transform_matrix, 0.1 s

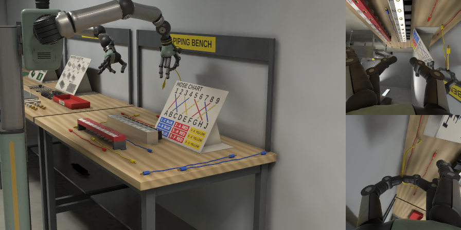R 708 82 310, 29 19 -94, -79 -51 -34, 0, tips 0 -11 129, 23 78 145, 0 5 131, -23 77 145. L 434 224 296, 13 -78 -61, 99 16 0, 28, tips 0 24 145, 23 -101 130, 0 -22 147, -23 -101 130. Base. Camera 39 -2374 608, 26 94 -21, 97 -26 0
right matrix: 0.546 -0.787 0.288 0.708 -0.838 -0.512 0.189 0.082 -0.002 -0.344 -0.939 0.310; gripper: 0.000; thumb: 0.000 -0.011 0.129; index: 0.023 0.078 0.145; middle: 0.000 0.005 0.131; ring: -0.023 0.077 0.145
left matrix: -0.099 0.987 0.130 0.434 0.605 0.163 -0.779 0.224 -0.790 0.002 -0.613 0.296; gripper: 0.028; thumb: 0.000 0.024 0.145; index: 0.023 -0.101 0.130; middle: 0.000 -0.022 0.147; ring: -0.023 -0.101 0.130
base: 0.000 0.000 0.000

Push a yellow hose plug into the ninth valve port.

right matrix: 0.565 -0.772 0.292 0.699 -0.825 -0.528 0.200 0.082 0.000 -0.354 -0.935 0.325; thumb: 0.000 -0.007 0.127; middle: 0.000 -0.002 0.127
left gripper: 0.029; index: 0.023 -0.103 0.129; ring: -0.023 -0.103 0.129
